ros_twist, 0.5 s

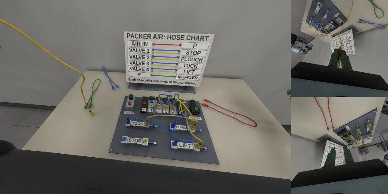R 464 -519 251, 26 70 -67, -94 34 0, 25. L 379 388 443, 44 -63 -64, 82 57 0, 13. Base. Head 5 50. Camera 175 7 522, 64 6 -76, 9 -100 0

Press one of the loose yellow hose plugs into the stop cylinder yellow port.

right_twist: {linear: {x: 0.000, y: 0.000, z: 0.000}, angular: {x: 0.00, y: 0.00, z: 0.00}}
right_gripper: {position: 0.025}
left_twist: {linear: {x: 0.000, y: -0.001, z: -0.029}, angular: {x: 0.00, y: 0.00, z: 0.00}}
left_gripper: {position: 0.000}
cmd_vel: {linear: {x: 0.000, y: 0.000}, angular: {z: 0.000}}
head: {pan: 0.00, tilt: 0.00}
